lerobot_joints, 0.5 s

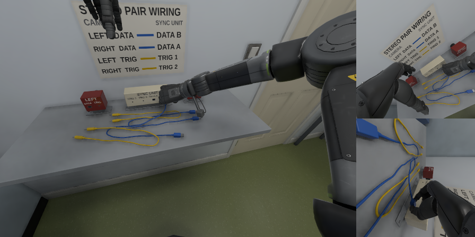R joints 133 26 -147 90 37 14 23, 640 -98 54, 74 8 -67, -9 100 2, 3, tips 15 34 124, 15 61 126, 6 45 63, -11 43 56, -22 42 51. L joints 127 9 -62 66 73 -112 52, 503 30 358, 0 0 -100, -100 0 0, 96, tips 15 12 123, 21 -106 124, 4 -106 125, -13 -107 122, -28 -104 102. Torso joints 230. Base. Camera 129 -23 396, 73 -20 -65, -24 -97 2
{"right_j1.pos": 132.6, "right_j2.pos": 25.6, "right_j3.pos": -147.0, "right_j4.pos": 89.6, "right_j5.pos": 37.4, "right_j6.pos": 13.8, "right_j7.pos": 23.1, "right_grip.pos": 4, "right_thumb_x.pos": 15.5, "right_thumb_y.pos": 34.5, "right_thumb_z.pos": 124.1, "right_index_x.pos": 15.4, "right_index_y.pos": 60.6, "right_index_z.pos": 126.0, "right_middle_x.pos": 6.4, "right_middle_y.pos": 45.1, "right_middle_z.pos": 62.6, "right_ring_x.pos": -10.6, "right_ring_y.pos": 43.0, "right_ring_z.pos": 55.6, "right_little_x.pos": -22.1, "right_little_y.pos": 42.2, "right_little_z.pos": 50.6, "left_j1.pos": 127.1, "left_j2.pos": 9.1, "left_j3.pos": -61.9, "left_j4.pos": 66.3, "left_j5.pos": 72.9, "left_j6.pos": -112.3, "left_j7.pos": 52.4, "left_grip.pos": 100, "left_thumb_x.pos": 15.0, "left_thumb_y.pos": 12.0, "left_thumb_z.pos": 123.1, "left_index_x.pos": 21.1, "left_index_y.pos": -105.6, "left_index_z.pos": 124.2, "left_middle_x.pos": 4.0, "left_middle_y.pos": -106.2, "left_middle_z.pos": 125.3, "left_ring_x.pos": -12.6, "left_ring_y.pos": -106.9, "left_ring_z.pos": 121.5, "left_little_x.pos": -28.1, "left_little_y.pos": -104.4, "left_little_z.pos": 102.2, "t1.pos": 230.5, "forward.pos": 0.0, "left.pos": 0.0, "turn_left.pos": 0.0}

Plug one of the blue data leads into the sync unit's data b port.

{"right_j1.pos": 131.2, "right_j2.pos": 25.1, "right_j3.pos": -145.8, "right_j4.pos": 86.6, "right_j5.pos": 30.5, "right_j6.pos": 15.5, "right_j7.pos": 29.3, "right_grip.pos": 0, "right_thumb_x.pos": 16.3, "right_thumb_y.pos": 44.1, "right_thumb_z.pos": 121.1, "right_index_x.pos": 16.5, "right_index_y.pos": 50.2, "right_index_z.pos": 122.9, "right_middle_x.pos": 6.3, "right_middle_y.pos": 45.2, "right_middle_z.pos": 62.6, "right_ring_x.pos": -10.8, "right_ring_y.pos": 43.1, "right_ring_z.pos": 55.2, "right_little_x.pos": -21.7, "right_little_y.pos": 42.3, "right_little_z.pos": 50.7, "left_j1.pos": 127.2, "left_j2.pos": 9.1, "left_j3.pos": -61.8, "left_j4.pos": 66.2, "left_j5.pos": 72.9, "left_j6.pos": -112.3, "left_j7.pos": 52.4, "left_grip.pos": 100, "left_thumb_x.pos": 15.0, "left_thumb_y.pos": 12.0, "left_thumb_z.pos": 123.1, "left_index_x.pos": 21.1, "left_index_y.pos": -105.6, "left_index_z.pos": 124.2, "left_middle_x.pos": 4.0, "left_middle_y.pos": -106.2, "left_middle_z.pos": 125.3, "left_ring_x.pos": -12.6, "left_ring_y.pos": -106.9, "left_ring_z.pos": 121.5, "left_little_x.pos": -28.2, "left_little_y.pos": -104.4, "left_little_z.pos": 102.2, "t1.pos": 229.6, "forward.pos": 0.1, "left.pos": -0.1, "turn_left.pos": 0.0}
